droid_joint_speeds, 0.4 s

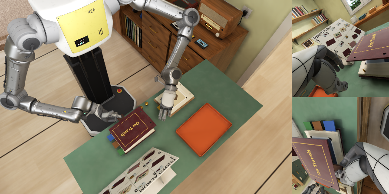R joints -8 38 -36 115 -149 25 -13, 423 -69 87, 67 73 11, 14 2 -99, 0, tips 18 45 132, 18 59 133, 7 49 68, -11 46 60. L joints 40 57 -79 109 -2 -17 63, 572 116 118, 22 -26 -94, -61 72 -34, 36, tips 14 -24 134, 26 -76 135, 7 -77 135, -11 -44 71. Torso joints 846. Base. Camera 851 -246 1108, -38 32 -87, 63 78 1

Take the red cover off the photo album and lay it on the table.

[-0.01, -0.01, 0.03, 0.02, 0.03, 0.04, -0.04, 1.00, 0.000, 0.000, 0.000, 0.000, 0.000, 0.000, 0.000, 0.000, 0.000, 0.000, 0.000, 0.000, 0.00, 0.00, 0.00, 0.00, 0.00, 0.00, 0.00, 0.65, 0.000, 0.000, 0.000, 0.000, 0.000, 0.000, 0.000, 0.000, 0.000, 0.000, 0.000, 0.000, -0.001, 0.000, 0.000, 0.000]
